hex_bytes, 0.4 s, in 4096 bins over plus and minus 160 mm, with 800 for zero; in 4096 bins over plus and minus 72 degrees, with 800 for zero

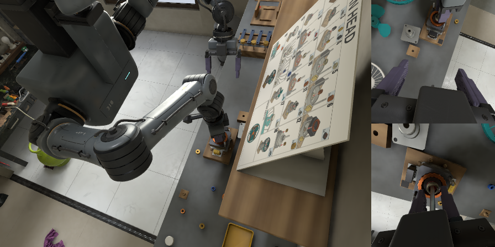R -47 808 406, 0 100 0, 16 0 -99, 31. L -3 691 597, -10 87 -49, -98 0 19, 94. Base. Camera 907, -18 85 49, 98 20 0

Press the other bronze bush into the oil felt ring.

8107F948A800800800AC4800800800800800800013800800800
